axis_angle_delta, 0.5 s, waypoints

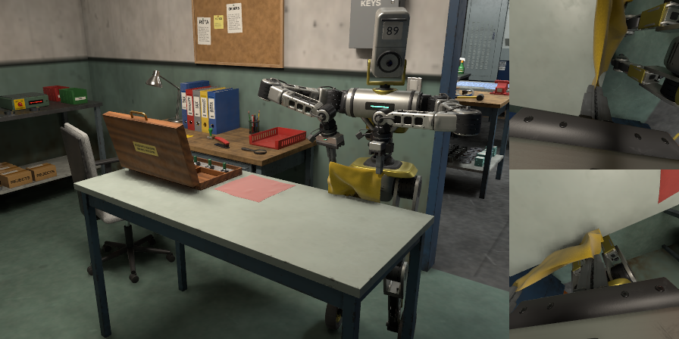R 256 -143 155, -22 9 -97, -38 -93 0, 2. L 286 56 149, 0 1 -100, -98 18 1, 2. Base. Camera 1953 413 680, -84 -45 -30, -47 88 -1

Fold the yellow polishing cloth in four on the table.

right position: 4.5 -0.7 -2.2; rotation: -0.37 -0.93 0.01 4.5; gripper: 0.1
left position: 4.7 -0.8 -2.3; rotation: -0.39 -0.91 -0.11 0.2; gripper: 0.0
base: 0.0 0.0 0.0
